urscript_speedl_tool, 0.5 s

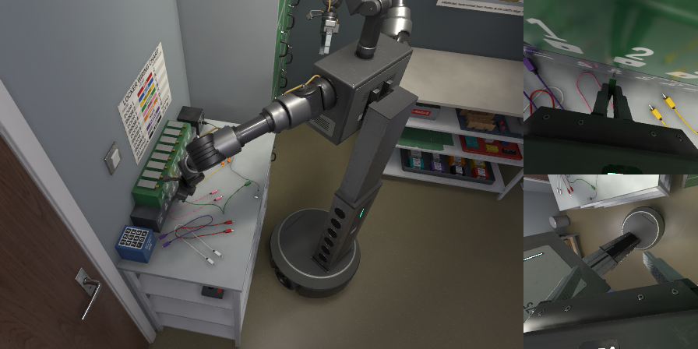R 310 869 1414, -8 83 -55, 3 55 83, 110. L -303 1288 912, -41 91 8, 18 0 98, 11. Base. Camera 1348, 3 77 63, 100 -5 0

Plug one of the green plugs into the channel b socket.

speedl(in_tool([0.000, 0.000, 0.000, 0.00, 0.00, 0.00]), a=5) # right
rq_move(0) # right
speedl(in_tool([0.036, 0.000, 0.019, 0.01, 0.01, -0.01]), a=5) # left
rq_move(255) # left
set_base([0.000, 0.000, 0.002])
